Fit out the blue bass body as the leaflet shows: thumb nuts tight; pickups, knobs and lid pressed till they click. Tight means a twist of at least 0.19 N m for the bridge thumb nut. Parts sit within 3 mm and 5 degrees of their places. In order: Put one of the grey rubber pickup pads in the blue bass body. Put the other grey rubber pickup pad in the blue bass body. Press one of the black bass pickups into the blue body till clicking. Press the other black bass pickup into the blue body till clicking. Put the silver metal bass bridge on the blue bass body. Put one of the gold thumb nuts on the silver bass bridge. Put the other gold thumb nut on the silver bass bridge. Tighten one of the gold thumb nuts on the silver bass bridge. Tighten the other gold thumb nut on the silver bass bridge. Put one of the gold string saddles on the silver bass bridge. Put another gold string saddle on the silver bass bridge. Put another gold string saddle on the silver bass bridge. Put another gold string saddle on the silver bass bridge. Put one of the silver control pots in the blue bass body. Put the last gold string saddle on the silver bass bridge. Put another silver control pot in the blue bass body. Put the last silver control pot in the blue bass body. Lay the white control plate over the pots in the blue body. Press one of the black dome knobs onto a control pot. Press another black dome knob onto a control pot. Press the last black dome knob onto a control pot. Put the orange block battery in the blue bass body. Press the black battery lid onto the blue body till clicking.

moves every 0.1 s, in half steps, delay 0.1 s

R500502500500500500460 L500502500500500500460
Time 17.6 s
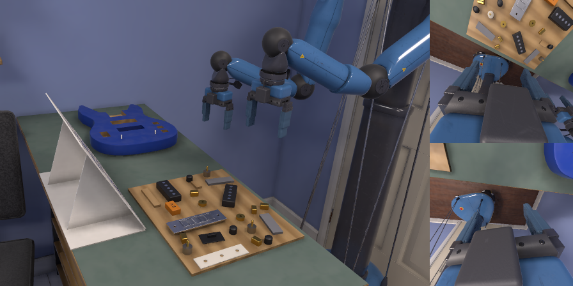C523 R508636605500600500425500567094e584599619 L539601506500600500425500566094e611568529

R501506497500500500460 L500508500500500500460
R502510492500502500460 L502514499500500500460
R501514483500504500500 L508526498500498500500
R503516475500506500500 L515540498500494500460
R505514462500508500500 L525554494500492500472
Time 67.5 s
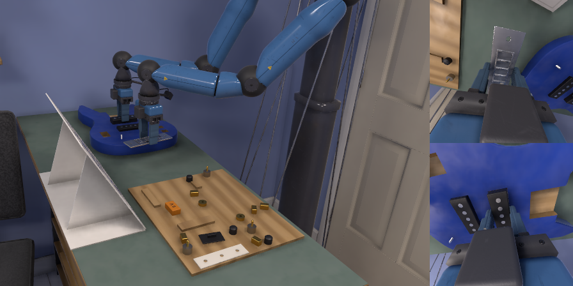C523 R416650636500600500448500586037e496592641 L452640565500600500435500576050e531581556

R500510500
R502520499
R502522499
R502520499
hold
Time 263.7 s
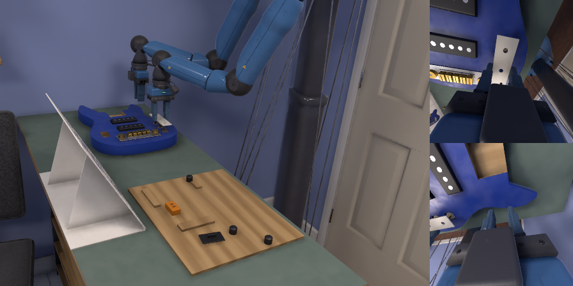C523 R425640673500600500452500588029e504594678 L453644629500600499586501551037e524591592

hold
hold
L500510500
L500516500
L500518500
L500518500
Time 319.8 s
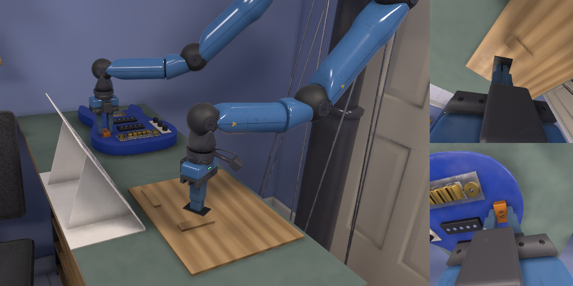C523 R407650600500600500414501448025e484577608 L497640466500600500548500588003e567579505

R502514499
R500512500
R500508500
hold
hold
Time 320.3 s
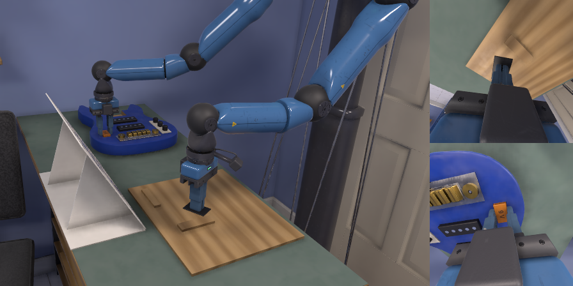C523 R407652600501600500414501448025e484576608 L497640466500600500548500588003e567579505

hold
R501504502500500500514
R500504500500500500508
hold
hold
R503498501
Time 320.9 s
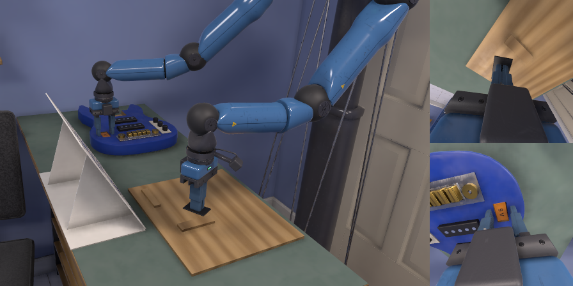C523 R407652600501600500414501448033e484576608 L497640466500600500548500588003e567579505

R504490500
R509478495
R517464490
R529458482
R543462474
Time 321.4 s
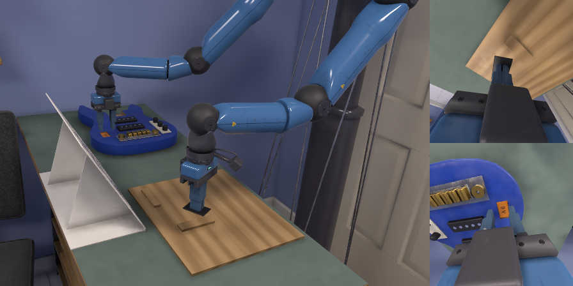C523 R409645599500600500414500448033e488579607 L497640466500600500548500588003e567579505

R556474465
R568490458
R579502453
R585504448
R589504445
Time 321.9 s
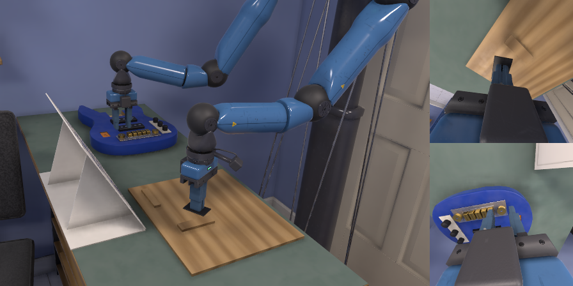C523 R427640588500600500414500448033e503589605 L497640466500600500548500588003e567579505

R589504445
R587506447
R587506447
R582504450
R572504456
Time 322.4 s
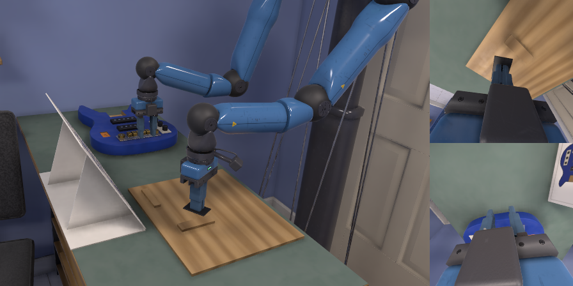C523 R451640573500600501414500448033e522596604 L497640466500600500548500588003e567579505

R560504463
R546504472
R534504479
R522506486
R512504493
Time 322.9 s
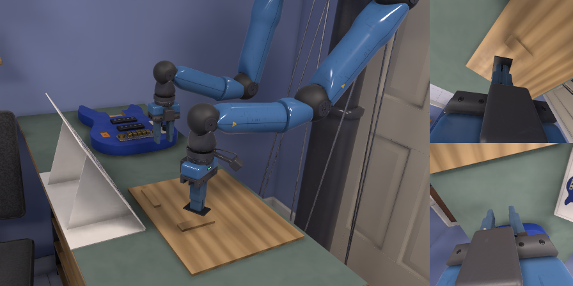C523 R465640564500600501414500448033e531598605 L497640466500600500548500588003e567579505

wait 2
R500504500
hold
B500498498
B501492492
B502482483
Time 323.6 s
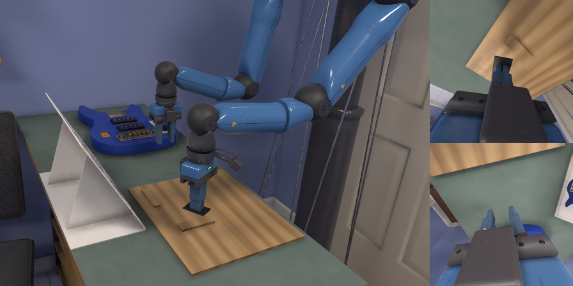C523 R465640564500600500414501449033e531598606 L497640466500600500548500588003e566579506

B502472474
B503463466
B503456459
L495502508499500498500 B503450453
B503445448
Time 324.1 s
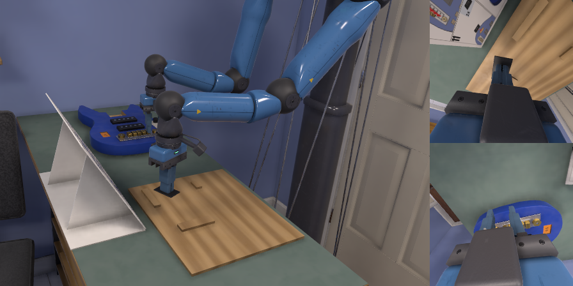C523 R452640590500600501409501458033e522598624 L472640490500600500557500582003e546579521

B503442445
B503441444
B503441444
B503442445
B503445447
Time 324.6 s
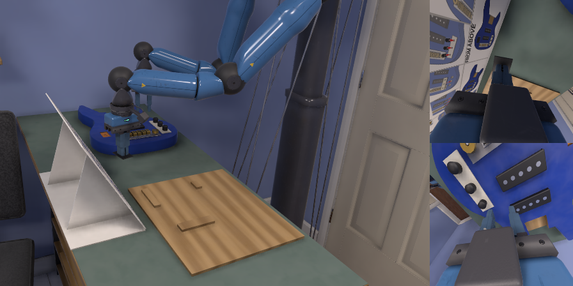C523 R434640644501600500402501478033e510598663 L433640542500600500573500568003e511579557

B503450452
B503456458
B502464465
B502472473
B502481482
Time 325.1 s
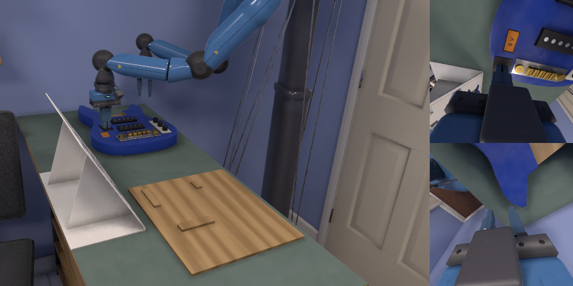C523 R429640692501600500400501496033e507598696 L409640591500600499584500554003e490579591

B501490491
hold
hold
hold
hold
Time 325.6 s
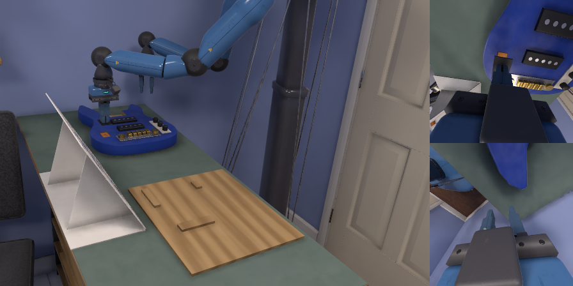C523 R429640700501600500400501499033e507598703 L406640601500600500586500551003e486579599

hold
R500504504
R506504499 L500506504
R515506493 L499512503
R525506487 L500514500
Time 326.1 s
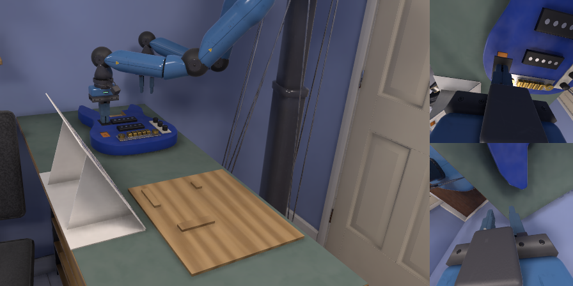C523 R429640700501600500400501499033e507598703 L406640601500600500586500551003e486579599

R533504485 L502510499
R538502486 L501506502
R541504486
R540504485
R536504485 L500504500
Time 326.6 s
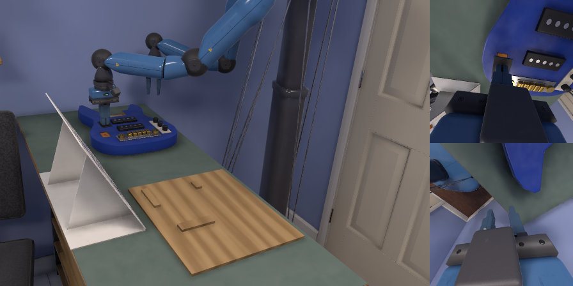C523 R438640696500600500400500499033e516599702 L406642601500600500586500552003e486579599

R526504489
R516504492
R507504496 L499506498
L500508500
hold
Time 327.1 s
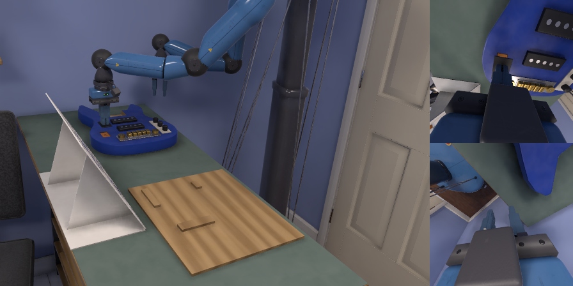C523 R445640694500600500400500499033e522600703 L406642601500600500586500551003e486579599

L501506502
hold
L502504499
hold
hold
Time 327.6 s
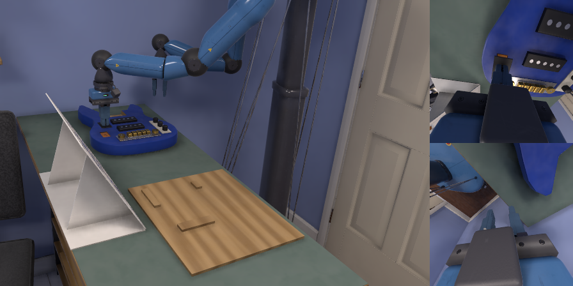C523 R444640694501600500400501499033e522600703 L406643601500600500586500551003e486579599

hold
L499504498
L501508497
L502518496
L501530497
L500536500
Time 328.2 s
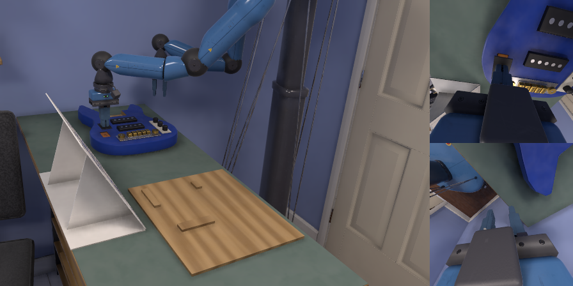C523 R444640694501600500400501499033e522600703 L406644601500600500586500551003e486579599

L500536500
L500528500
L500516500
hold
L502508499
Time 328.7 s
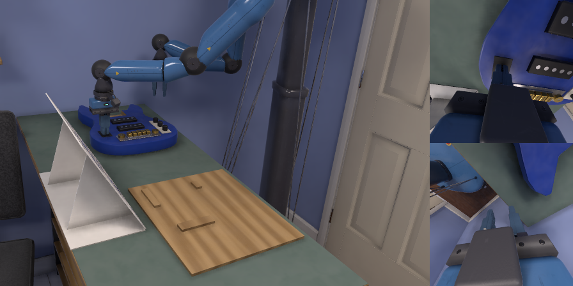C523 R444640694501600500400501499033e522599703 L406651600500600500586500551003e485578599

hold
R500504500
hold
L500512500
L500518500
L500522500
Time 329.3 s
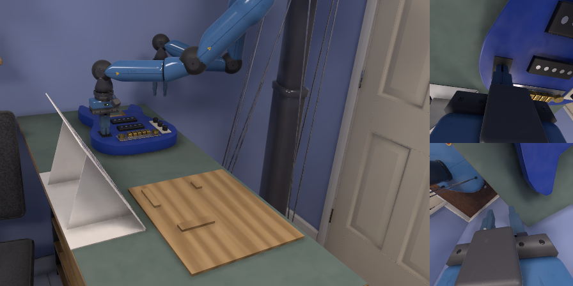C523 R445640694500600500400500499033e522599703 L406651600500600500586500551003e484578599

L500526500
hold
hold
L500516500
L500508500
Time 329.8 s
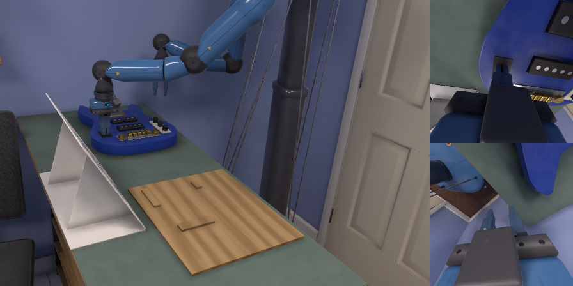C523 R445640694500600500400500499033e522599703 L406651601500600500586500551003e484577599

L500502500
L500500500
hold
hold
L500500500500500500515
